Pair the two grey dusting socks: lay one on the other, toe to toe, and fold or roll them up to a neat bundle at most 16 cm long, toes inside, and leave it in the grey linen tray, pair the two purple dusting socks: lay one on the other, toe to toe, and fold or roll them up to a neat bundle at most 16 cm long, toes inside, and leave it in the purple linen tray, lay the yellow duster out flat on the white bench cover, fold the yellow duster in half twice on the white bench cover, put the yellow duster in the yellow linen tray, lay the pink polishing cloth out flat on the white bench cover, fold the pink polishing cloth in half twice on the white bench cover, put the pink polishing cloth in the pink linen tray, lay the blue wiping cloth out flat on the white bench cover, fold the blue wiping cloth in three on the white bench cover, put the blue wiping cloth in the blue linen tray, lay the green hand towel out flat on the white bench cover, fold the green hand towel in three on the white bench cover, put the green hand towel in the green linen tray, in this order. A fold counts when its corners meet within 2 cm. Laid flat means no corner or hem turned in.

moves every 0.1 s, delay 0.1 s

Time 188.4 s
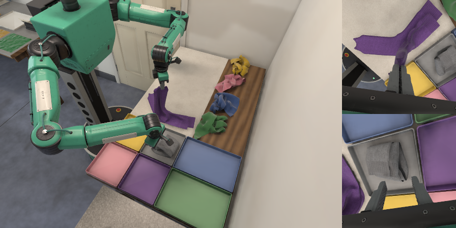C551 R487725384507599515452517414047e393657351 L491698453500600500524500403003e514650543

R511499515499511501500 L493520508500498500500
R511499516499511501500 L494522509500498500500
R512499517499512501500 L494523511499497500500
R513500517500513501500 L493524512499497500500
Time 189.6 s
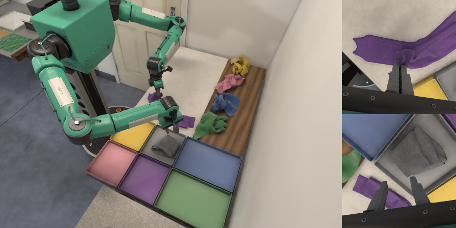C551 R505727405506600508411509456044e416660363 L483728470502600494536494407003e512667559

R515505521499516501503 L492522520497498499500
R515506520499516501497 L492522519496498499500
R514507520499516502500 L493521519495498498500
R513508520499515502496 L493520519495499498500
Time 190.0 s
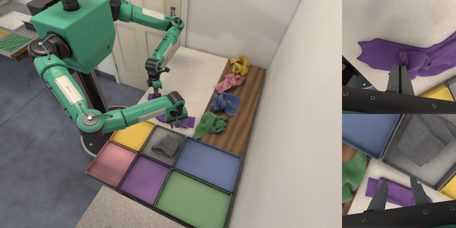C551 R512730414505600505403506478041e424663370 L480738478504599489539488409003e509672569

R513509519499515501500 L493519518495499498500
R512510518499515501500 L494517516495499498500
R512509516499514501500 L494516515496499498500e493505519
R511510515499513501500 L494515514496499498500
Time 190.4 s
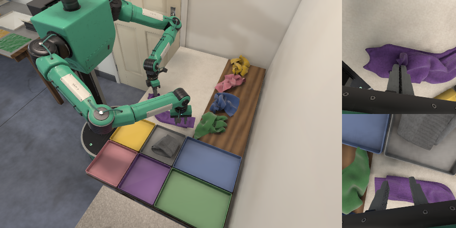C551 R518735422503600502400503502040e434666380 L477746486508598482540480410003e505677582

R510510513499513501500 L495513512496499498500
R509510512500512501503 L494512510497499499500
R508510511500511501500 L496509509498499499500
R507509511499510501494 L497507507498500499500
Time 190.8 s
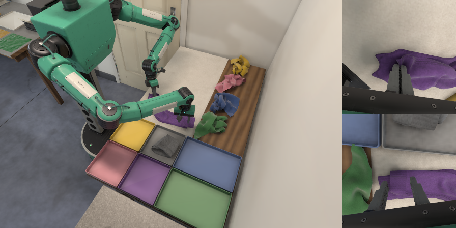C551 R522739427501600502402501518043e438668385 L476751490510597478540476412003e502679587

R506508509499509500500 L498504504
R505507508500508500500
R504507507500507500500
R503506506500506501500
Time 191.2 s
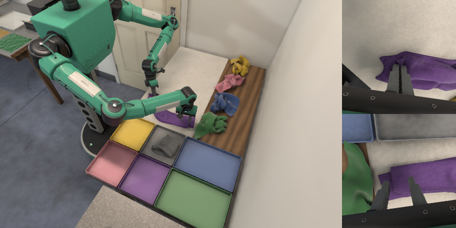C551 R525743431500600501405500532037e441670392 L475753491510597476540474412003e501680589

L499499500
R499500501
hold
hold
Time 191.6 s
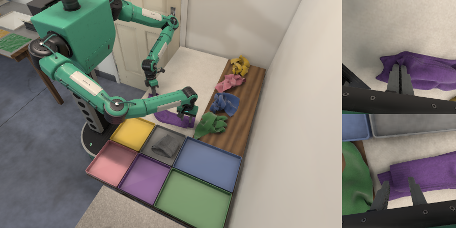C551 R525744432500600500406499534037e442671394 L475753492510597476540474412003e501680590

hold
hold
R499499500 L499500499
L499500498
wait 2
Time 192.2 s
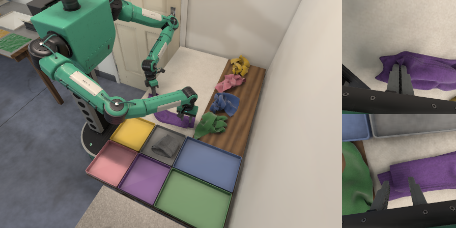C551 R525744432500600500406500534037e442671394 L475753491510597476540474412003e501680589

hold
R498504501500501500497
R497510503500502500495
R497516504500502500505
R497517504500502499490
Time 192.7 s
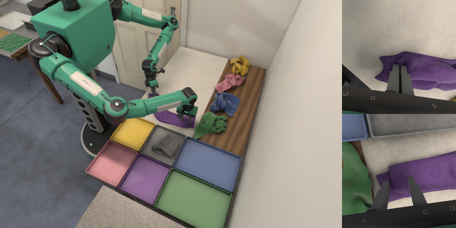C551 R525747433499600501407499536037e442673395 L475753491510597476540474412003e501680589

R497516504
R496513504500501500490
R496506503
R496501502500500500493
